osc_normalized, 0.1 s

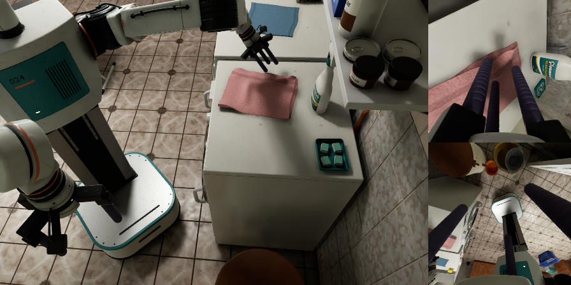R 590 -97 1212, 0 -1 -100, 41 -91 0, 116. L 291 772 922, 51 32 -80, 67 42 61, 43. Camera 951 -16 1789, -48 33 -81, 64 77 -5

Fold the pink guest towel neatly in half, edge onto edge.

[0.003, 0.001, -0.001, 0.000, 0.000, 0.000, -1.00, -0.116, -0.068, -0.005, -0.052, -0.017, 0.010, 0.34]
